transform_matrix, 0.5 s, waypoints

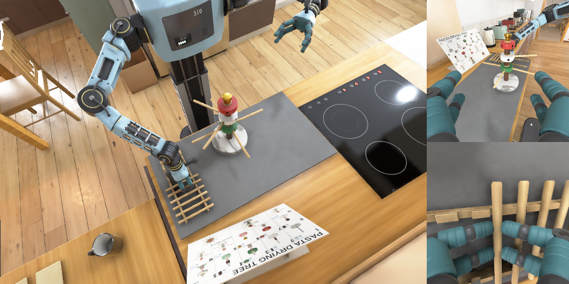R 526 -283 10, 27 0 -96, 96 1 27, 5, tips 19 -11 107, 19 10 108, -19 10 108, -19 -11 108. L 320 332 347, 41 -87 -27, -91 -42 -4, 100, tips 19 58 131, 19 -58 131, -19 -58 131, -19 58 131. Base. Camera 886 -229 939, -46 14 -88, 44 89 -9
right matrix: -0.011 0.962 0.274 0.526 1.000 0.010 0.003 -0.283 0.000 0.274 -0.962 0.010; gripper: 0.005; thumb: 0.019 -0.011 0.107; index: 0.019 0.010 0.108; middle: -0.019 0.010 0.108; ring: -0.019 -0.011 0.108
left matrix: 0.080 -0.907 0.413 0.320 -0.257 -0.419 -0.871 0.332 0.963 -0.037 -0.266 0.347; gripper: 0.100; thumb: 0.019 0.058 0.131; index: 0.019 -0.058 0.131; middle: -0.019 -0.058 0.131; ring: -0.019 0.058 0.131
base: 0.000 0.000 0.000

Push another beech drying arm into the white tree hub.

right matrix: -0.019 0.963 0.268 0.536 1.000 0.017 0.012 -0.271 0.007 0.268 -0.963 0.040; gripper: 0.000; thumb: 0.019 -0.008 0.105; index: 0.019 0.004 0.103; middle: -0.019 0.004 0.103; ring: -0.019 -0.004 0.103
left matrix: 0.079 -0.907 0.413 0.321 -0.257 -0.419 -0.871 0.332 0.963 -0.037 -0.266 0.347
